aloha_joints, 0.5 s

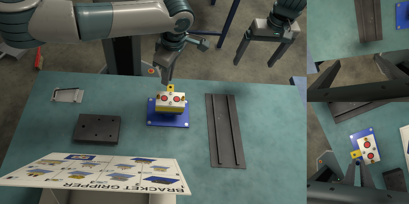R joints 100 11 -95 100 -81 85 -133, 534 50 151, 0 0 -100, 67 -75 0, 14. L joints 94 61 -85 110 -86 97 29, 555 367 164, 0 0 -100, -34 -94 0, 112. Torso joints 708. Base. Camera 946 -146 756, -48 18 -86, 29 95 3
[1.633, 1.058, -1.479, 1.913, -1.495, 1.696, 0.513, 0.87, 1.748, 0.186, -1.661, 1.751, -1.410, 1.487, -2.320, 0.11, 0.708, 0.000, 0.000, 0.000]

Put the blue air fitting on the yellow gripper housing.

[1.633, 1.058, -1.478, 1.914, -1.494, 1.696, 0.513, 0.87, 1.727, 0.145, -1.680, 1.730, -1.434, 1.457, -2.350, 0.00, 0.708, 0.000, 0.000, 0.000]
